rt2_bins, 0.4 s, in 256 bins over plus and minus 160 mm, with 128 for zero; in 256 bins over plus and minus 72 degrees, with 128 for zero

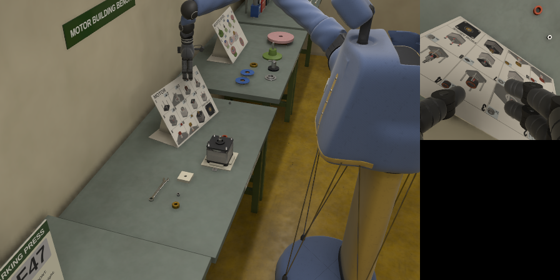R 818 -391 303, 0 -2 -100, -12 99 -3, 50, tips 0 -44 177, 15 28 178, -15 31 178. Base. Camera 417 1676 1319, 11 -82 -56, -99 -14 0

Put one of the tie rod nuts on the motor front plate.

0 176 56 136 130 128 149 222 128 141 128 128 123 128 128 121 128 128 128 128
